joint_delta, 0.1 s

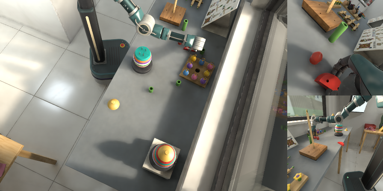R joints 39 28 4 44 56 -90 -95, 580 -347 818, 1 1 -100, 30 95 1, 35, tips 16 22 125, 24 71 125, 6 71 125, -10 41 60, -21 40 55. Torso joints 767. Base. Camera 125 -1168 2061, 8 37 -93, 99 -11 4

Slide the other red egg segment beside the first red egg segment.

R502514490489511465443485t500504499i500499500m500497499r500500500l500500500 B500500500
